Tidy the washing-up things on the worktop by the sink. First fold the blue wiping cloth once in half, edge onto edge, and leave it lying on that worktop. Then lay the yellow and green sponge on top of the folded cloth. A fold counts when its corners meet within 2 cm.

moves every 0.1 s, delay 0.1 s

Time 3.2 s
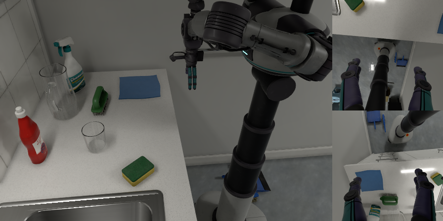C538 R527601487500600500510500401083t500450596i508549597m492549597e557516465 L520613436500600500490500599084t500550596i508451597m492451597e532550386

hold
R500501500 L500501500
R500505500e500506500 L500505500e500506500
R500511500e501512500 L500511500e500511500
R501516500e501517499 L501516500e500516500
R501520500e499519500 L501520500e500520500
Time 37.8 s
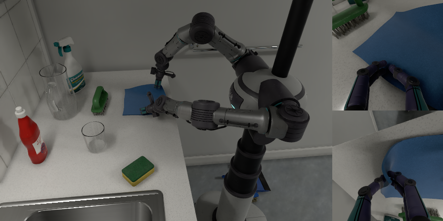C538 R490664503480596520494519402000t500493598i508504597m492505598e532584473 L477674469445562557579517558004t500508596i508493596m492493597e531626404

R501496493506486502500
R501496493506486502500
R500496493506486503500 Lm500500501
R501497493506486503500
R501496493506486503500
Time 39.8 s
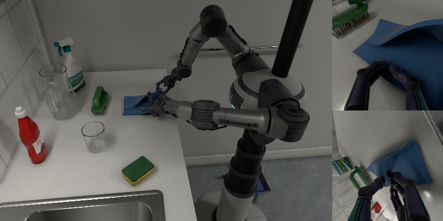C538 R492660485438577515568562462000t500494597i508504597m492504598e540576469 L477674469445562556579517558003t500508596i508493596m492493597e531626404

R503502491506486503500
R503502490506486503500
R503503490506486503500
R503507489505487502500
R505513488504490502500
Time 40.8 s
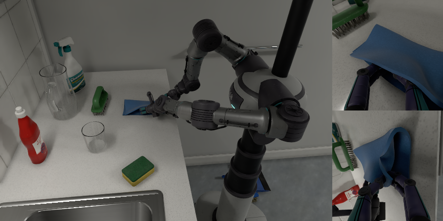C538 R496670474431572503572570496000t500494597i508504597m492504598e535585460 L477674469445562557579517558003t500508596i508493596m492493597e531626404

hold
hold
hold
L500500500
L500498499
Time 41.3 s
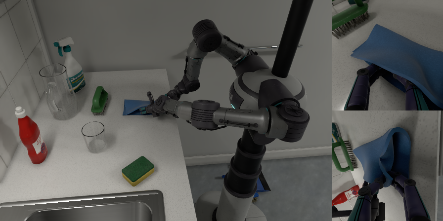C538 R496670474431572503572570496000t500494597i508504597m492504598e535586460 L477674469445562557579517558003t500508596i508493596m492493597e531626404

L501495498
L503494494m500500499
L504493490
L505493488m500500499
L505492486m500500501
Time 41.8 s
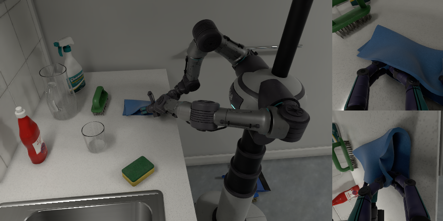C538 R496670474431572503572570496000t500494597i508504597m492504598e535586460 L478672466445562557579517558003t500508596i508493596m492494596e530623400

L505488486m500500501
L506484487
L506476487
L505471487
L504474489
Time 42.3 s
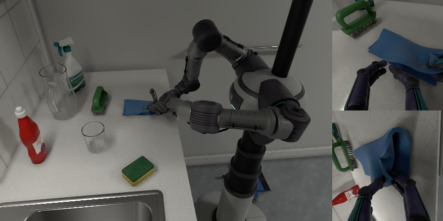C538 R496670474431572503572570496000t500494597i508504597m492504598e535586460 L481662459445562557579517559003t500508596i508493596m492493597e529616390

L503481492
L502489495
hold
hold
hold
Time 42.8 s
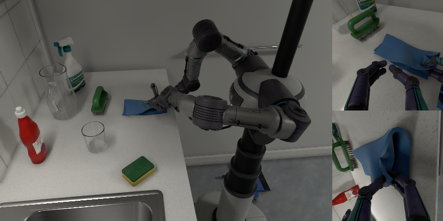C538 R496670474431572503572570496000t500494597i508504597m492504598e535586460 L482656456445562557579517558003t500508596i508493596m492493597e530609386

L497503502503497499500
L494507503505493498500
L491510503508490497500
L488511504510489496500
L487512505511488496500
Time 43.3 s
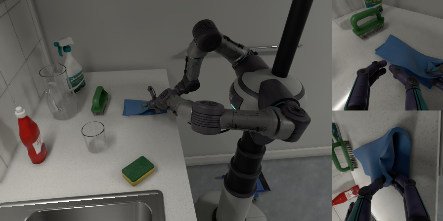C538 R496670474431572503572570496000t500494597i508504597m492504598e535586460 L479659457441559556573508568003t500508596i508493596m492493597e529614387

L487512505511487496500
L487512505510487496500
L487512505510487496500
L486512505511487496500
L487512505511487496500
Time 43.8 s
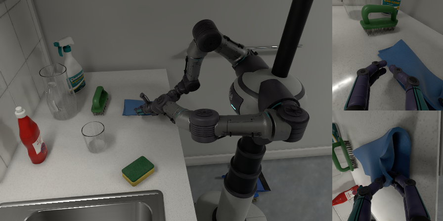C538 R496670474431572503572570496000t500494597i508504597m492504598e535586460 L471666460433553552554488583003t500508596i508493596m492493597e529627392

L489511504509489496500
L491510503507491497500
L494511503504494499500
L497512504502498500500
L498509504
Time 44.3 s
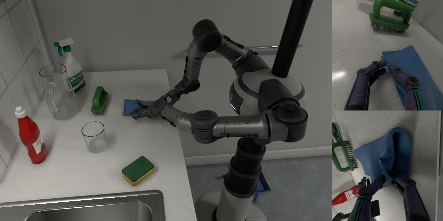C538 R496670474431572503572570496000t500494597i508504597m492504598e535586460 L466672462427550547539474588003t500508596i508493596m492493597e531635400

L498505504500500500500
L497503504
L497501504
L497500504
L497499504
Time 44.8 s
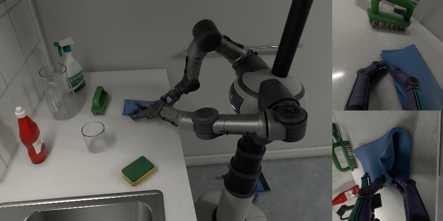C538 R496670474431572503572570496000t500494597i508504597m492504598e535586460 L465674464428550547539473588003t500508596i508493596m492493597e533637405

L497499504
L498499504
hold
hold
L500500500
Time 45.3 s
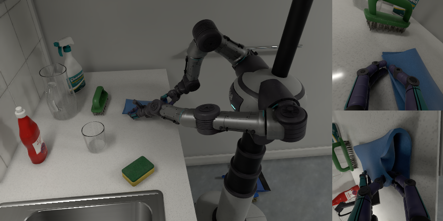C538 R496670474431572503572570496000t500494597i508504597m492504598e535586460 L463674465428550547539474588003t500508596i508493596m492493597e535637411

hold
hold
R501498500t500511495i500495498m500492497 L502499496
R501497500t500499500i500506502m500504501 L506498492
R501497499t500475503i500528504m500526503 L507493491498502501500
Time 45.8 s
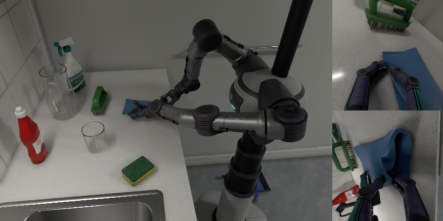C538 R496670474431572503572570496000t500494597i508504597m492505598e535586460 L464674464428550547539474588003t500508596i508493596m492493597e535636409

R501497499t500461500i500541501m500541500 L506488492496505502500
R501497500t500461498i500538498m500539498 L506484492495507502500
R501497500 L507483493494508502500
R502498500500500497500i500515495m500515495 L510484492492510503500
R503499500500500493500t500496498i500514495m500514495 L514485492491511504500
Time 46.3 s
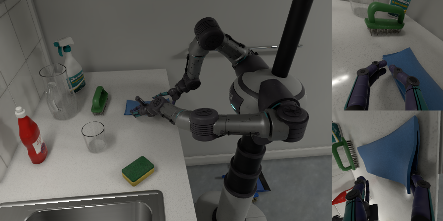C538 R497668474431572503572569496075t500453597i508540599m492539600e536584460 L468667460431552551550483585003t500508596i508493596m492493597e530630397

R503500500500500491500i500513495m500513495 L517485492490512504500
R504499500499500491500i500511496m500512495 L518485491489513504500
R504499500499500491500 L518485491489513504500
R503498500500500491500 L518485491490512504500
R503498500500500491500i500499501m500501500 L517486492490512504500
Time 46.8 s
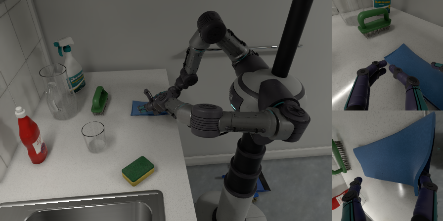C538 R499668474443582503582557495083t500451596i508553595m492554594e539580464 L477659455439557555569503573003t500508596i508493596m492493597e529617387

R503498499499500491500i500495502m500495502 L516487492491512504500
R503498500499500491500m500494503 L513489494493509503500
R503497500500500491500 L509492495495506502500
R503497500500500491500i500498501 L505496498497503501500
R503497500499500491500m500498501
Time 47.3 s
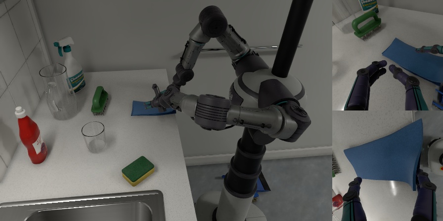C538 R500667474458591502591542495083t500451596i508549596m492550596e540577469 L484653452445561557579516559003t500508596i508493596m492493597e531606382

R504495500499500492500
R504491500500500493500 L500500500
R505485499500500495500
R505482499e514488511
R503487500
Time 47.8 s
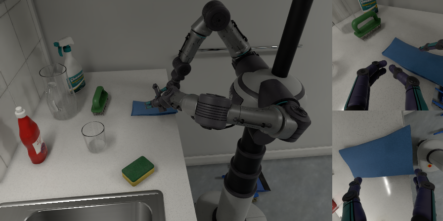C538 R503662473470595501595530495083t500451596i508549597m492548597e543573475 L484653452445561557579516559003t500508596i508493596m492493597e531605382

hold
hold
hold
R495504501500498496500 L507496489498500498500
R488507502500496492500 L514493477496500495500
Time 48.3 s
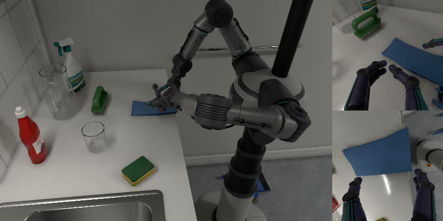C538 R503660474470595501595530495083t500451596i508548597m492548597e546571477 L484653451445562557579516559003t500508596i508493596m492493597e531605382

R483510503500495490500 L519490466494499493500
R480512503501495488500e477522523 L523489459493499492500
R479512503501494487500 L526488455492499492500
R480512504500494488500 L526488454492499492500
R484512503500496490500e482526513 L525489454492499491500
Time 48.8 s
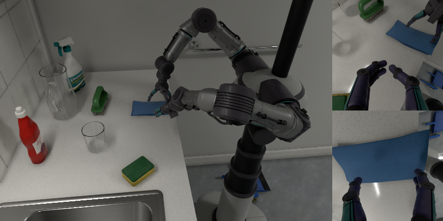C538 R493666475491600500600509505083t500451596i508548597m492548597e535581487 L496648430453575547580513558003t500508596i508493596m492493597e540590371

R488513502500497493500 L524491453492499491500
R492514502 L522493452492500492500
R496513501 L520496451492500492500
R498510500 L518498450492499492500
R498508499 L517499450492499492500
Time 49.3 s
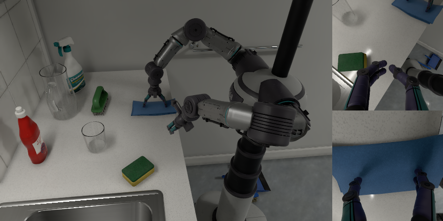C538 R488673476500600500600500508083t500451596i508548597m492548597e528592491 L508644404465587535581509558003t500508596i508493596m492493597e555588351

R494504499e496509502 L517500450492499492500
R489502499e495511503 L516501449492499492500
R486501499e494512500 L515501449492499492500
R485501498 L515500449492499492500
R485501498i500498501 L516500449493499492500
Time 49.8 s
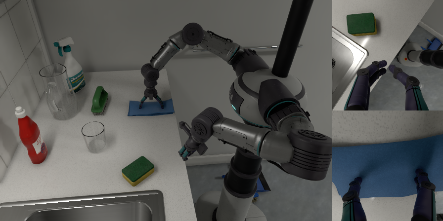C538 R483674476500600500600500508083t500451596i508550596m492549596e525597491 L517645376478595521581506558003t500508596i508493596m492493597e570596337

R486500498i500497501 L516500449493499492500
R490493499t500499500m500498501 L516501450492499492500
R494486500i500497501 L515501450492499492500e514521492
R498482500 L515500451492499492500
R500483499i500501500 L515500453493499492500
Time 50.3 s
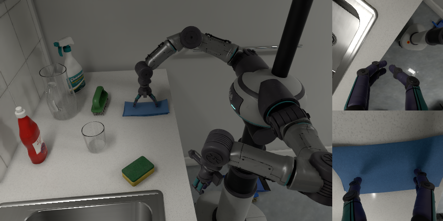C538 R478670476500600500600500508083t500450596i508547597m492548597e524600490 L525645348492599508581502559003t500508596i508493596m492493597e582607330

R500489500 L512500463494500494500
R500496500m500501499 L509500474496500496500
Rt500501500 L505500486
L501500496499500499500
hold
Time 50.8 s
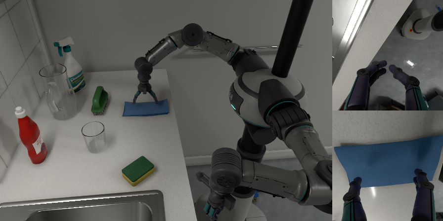C538 R478667475500600500600500508083t500451596i508549597m492548597e525597490 L530645333500600501580499559003t500508596i508493596m492493597e585612329

hold
R501498496501496502500
R502496490502492504500
R503496486503488506500
R503495483503485507500
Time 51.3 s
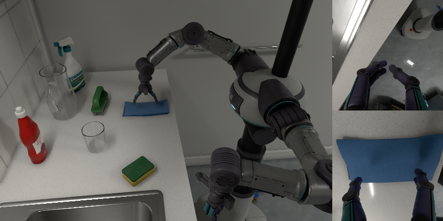C538 R478666472495600502599504516083t500451596i508549597m492549596e526596489 L530645333501600500580499559003t500508596i508493596m492493597e585612329

R503495482503484508500
R503495482503484508500e504492496
R503495483503484508500
R503495483503484508500
R503495483503484508500
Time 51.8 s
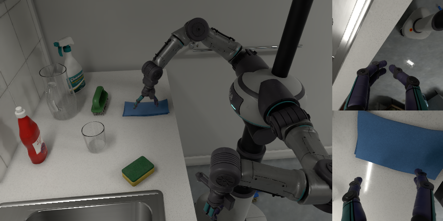C538 R479663463480598504588516545083t500451596i508549597m492549596e528591485 L530645333501600500580499559003t500508596i508493596m492493597e585612329

R503495483503484508500
R503495483503484508500
R503495483503484508500
R502495484503484508500
R502495484503484508500
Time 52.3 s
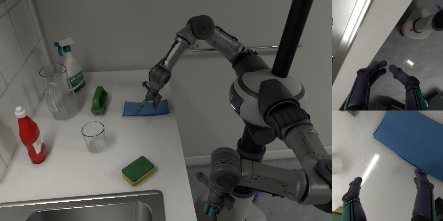C538 R481660453464593501567525570083t500451596i508549597m492549596e531586479 L530645333501600500580499559003t500508596i508493596m492493597e585612329

R503495484503484508500
R503496484503484508500
R503495483503484508500
R502495483502484508500e507495486
R502495483502484508500e507496487
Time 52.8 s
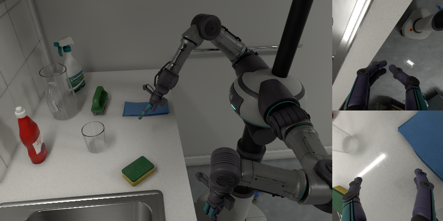C538 R482658444451587493538528588083t500451596i508549597m492549596e535582471 L530645333501600500580499559003t500508596i508493596m492493597e585612329

R502495483503484508500e509496482
R502495482503484509500e511497479
R503496481503484508500e507499485
R504499479503484508500e499502498
R503500477503484508500e492506506
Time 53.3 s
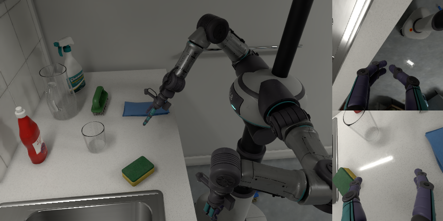C538 R483656434442580482506526596083t500451596i508549597m492549596e539580462 L530645333501600500580499559003t500508596i508493596m492493597e585612329

R502501475503484508500
R503503475503484508500
R503504474503483509500
R503504474502483509500
R503505474502484508500
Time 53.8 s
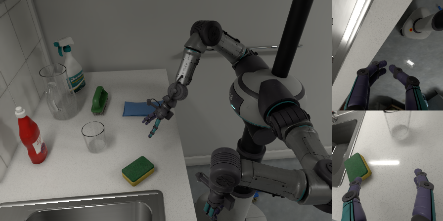C538 R484657420438572468472519594083t500451596i508549597m492549596e535585464 L530645333501600500580499559003t500508596i508493596m492493597e585612329

R504505474503484508500
R504505474503484508500
R503506474503484508500
R503506474503484508500e493516493
R503505475503485508500e493516496
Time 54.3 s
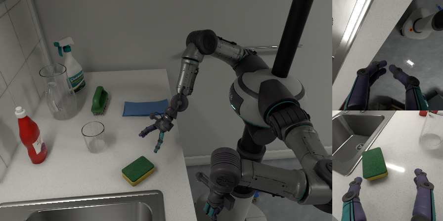C538 R486660405440565453443507582083t500451596i508549597m492549596e531592460 L530645333501600500580499559003t500508596i508493596m492493597e585612329

R502504481502489506500e495512496
R502502487501492504500e498507496
R501501493501495502500e499504498
hold
hold
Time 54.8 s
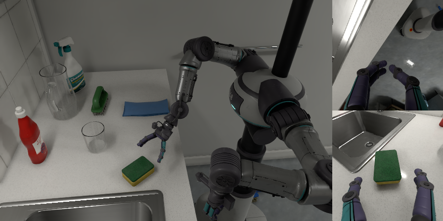C538 R487662397443561445430499572083t500451596i508549597m492549596e529597458 L530645333501600500580499559003t500508596i508493596m492493597e585612329

hold
R497508495
R494516489499499500500
R492519488499498500500
R492518489500498500500
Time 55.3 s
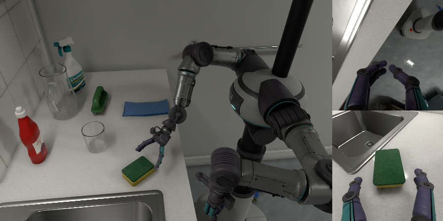C538 R485666394444561444430500571083t500451596i508549597m492549596e528601456 L530645333501600500580499559003t500508596i508493596m492493597e585612329

R493516491
R494513493
R497508496
hold
hold
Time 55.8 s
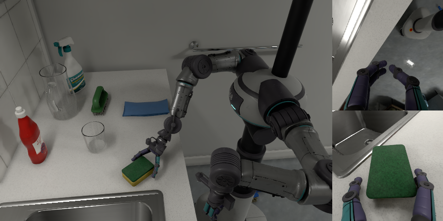C538 R482673391445561444429500570083t500451596i508549597m492549596e528611451 L530645333501600500580499559003t500508596i508493596m492493597e585612329

hold
Rt500504500i500497500m500495501
Rt500507500i500494500m500492501
Rt500510500i500491500m500489500
Rt500511500i500490500m500489500
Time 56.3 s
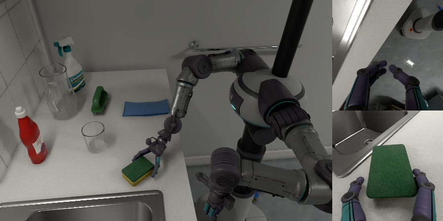C538 R482673391445561444429500570076t500456596i508544597m492543597e528611451 L530645333501600500580499559003t500508596i508493596m492493597e585612329

Rt500509500i500490500m500489500
Rt500507500i500490500m500489500
Rt500506500i500490500m500490500
Rt500506500i500491500m500496500
Rt500508500i500496500m500496500
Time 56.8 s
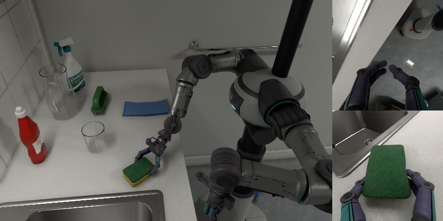C538 R482673391445561444429500570056t500465596i508532597m492532597e528611451 L530645333501600500580499559003t500508596i508493596m492493597e585612329

Ri500496500m500496500
Rt500497500
hold
hold
Rm500496500
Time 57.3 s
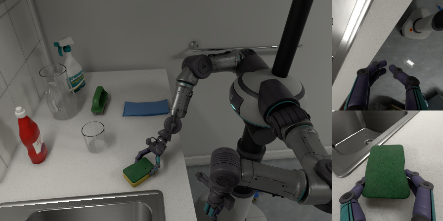C538 R482673391445561444429500570057t500462596i508531597m492531597e528611451 L530645333501600500580499559003t500508596i508493596m492493597e585612329

Ri500496500m500496500
hold
hold
Rt500507501i500499500m500498500
Rt500513500i500494499m500494499
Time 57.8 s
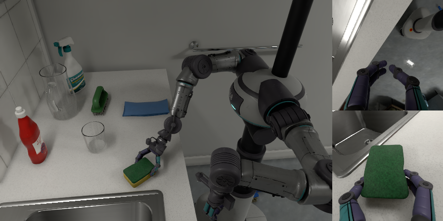C538 R482673391445561444429500570058t500461596i508530597m492530597e528611451 L530645333501600500580499559003t500508596i508493596m492493597e585612329

Rt500519499i500490499m500489499
R500496500t500519499i500488499m500488499
R500488501t500516498i500488498m500488498
R500482503t500514498i500489498m500488498
R500479506t500513498i500488498m500487498
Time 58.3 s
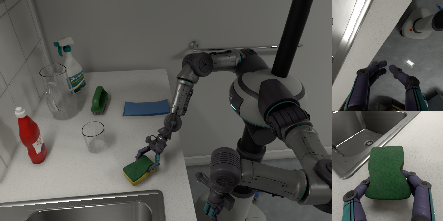C538 R482670391445561444429500570040t500474596i508525597m492525597e528609451 L530645333501600500580499559003t500508596i508493596m492493597e585612329

R499480508t500509499i500491499m500490499
R499484509t500507499i500493499m500492499
R500490507t500505500i500495500m500494500
R500496503t500504500i500496500m500495500
Rt500503500i500497500m500496500
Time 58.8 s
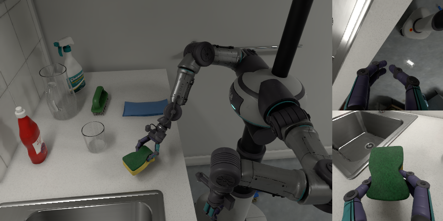C538 R482662395444561444429500570038t500474596i508523597m492524597e529600455 L530645333501600500580499559003t500508596i508493596m492493597e585612329

hold
Rt500503499i500496499
Ri500497499m500496499
R501499506500502500500
R501499518500505500500t500505500
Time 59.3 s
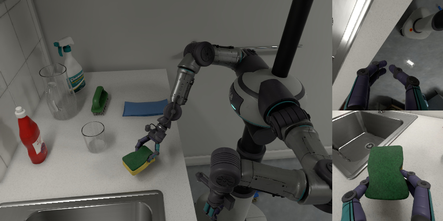C538 R482662395444561444429500570043t500470596i508525597m492525597e529600455 L530645333501600500580499559003t500508596i508493596m492493597e585612329

R501498531500509500500t500507500i500494500m500494499
R501498542500512500500t500511499i500491499m500491499
R501498548500514500500t500515498i500488498m500488498e495488533
R502498550500514500500
R502498551500514500500t500510499i500492499m500491499
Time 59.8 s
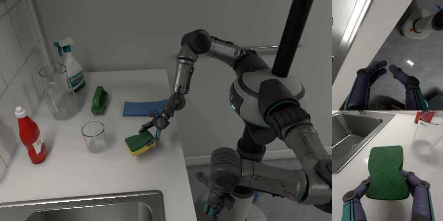C538 R482661415434561456445500583038t500474596i508523597m492524597e527595467 L530645333501600500580499559003t500508596i508493596m492493597e585612329

R502498551500515500500t500506499i500495499m500494499
R502498550500515500500t500504500i500497500m500495500
R501498550500515500500t500503500m500496500
R501498550500515499500i500497500m500496499e506494530
R501498550500515499500t500504500e507496530
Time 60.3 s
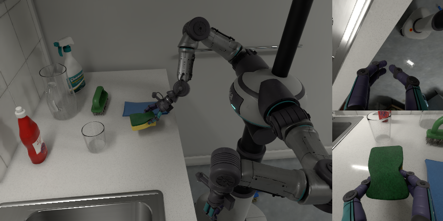C538 R483660443425561475469501595040t500472596i508524597m492524598e528590483 L530645333501600500580499559003t500508596i508493596m492493597e585611329

R502499548501513500500t500504500i500497499m500496499e507497528
R502502544501511500500e507500527
R501506539500508500500
R500510533500504500500t500507499i500495499m500494499
R500514527500502500500t500510499i500492499m500491499e502518530
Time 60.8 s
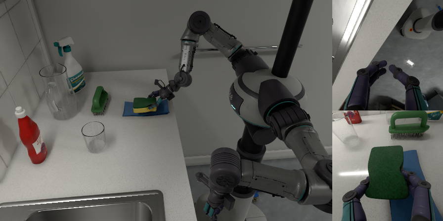C538 R484662467422562491489501599043t500471596i508525597m492526597e532589499 L530645333501600500580499559003t500508596i508493596m492493597e585612329

R501516523t500513498i500490498m500489498e505534543
R501516517500500500500t500512499i500491499e509544547
R501514509t500508499i500493499m500492499e510545537
R500510505t500505499i500495499m500494499e508532522
Rt500504500i500496500m500495500e505514510
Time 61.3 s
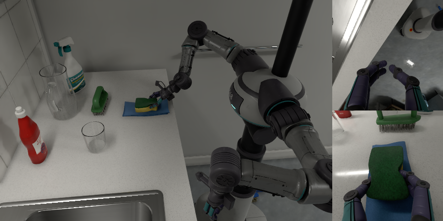C538 R484670476422562492490500600038t500474596i508523597m492523597e535607518 L530645333501600500580499559003t500508596i508493596m492493597e585611329

Rt500504500i500497500m500496500
Rt500504500
R500500500
Rt500503500i500499500m500498500
Rt500494502i500508502m500508502
